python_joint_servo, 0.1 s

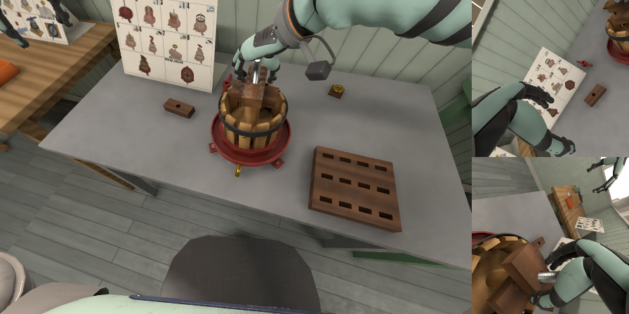R joints 104 55 -67 110 106 -69 17, 511 -10 251, 30 -7 -95, 20 98 -1, 46, tips 11 9 104, 20 67 106, 5 68 106. L joints 72 100 -24 110 127 -97 42, 487 357 350, 5 15 -99, -93 36 1, 64, tips 13 -1 104, 20 -78 105, 6 -77 105. Torso joints 164. Base. Camera 186 7 498, 46 5 -89, 7 -100 -2
right.servo_j([1.820, 0.968, -1.161, 1.924, 1.846, -1.213, 0.299])
right.gripper.move(0.046)
right.move_thumb(0.011, 0.009, 0.104)
right.move_index(0.020, 0.067, 0.106)
right.move_middle(0.005, 0.068, 0.106)
left.servo_j([1.254, 1.749, -0.425, 1.920, 2.214, -1.699, 0.736])
left.gripper.move(0.064)
left.move_thumb(0.013, -0.001, 0.104)
left.move_index(0.020, -0.078, 0.105)
left.move_middle(0.006, -0.077, 0.105)
torso.move(0.164)
base.move(0.000, 0.000, 0.000)

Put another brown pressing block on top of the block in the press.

right.servo_j([1.921, 1.009, -1.153, 1.909, 1.937, -1.285, 0.397])
right.gripper.move(0.062)
right.move_thumb(0.012, 0.003, 0.104)
right.move_index(0.020, 0.077, 0.106)
right.move_middle(0.005, 0.078, 0.105)
left.servo_j([1.171, 1.661, -0.458, 1.948, 2.049, -1.574, 0.744])
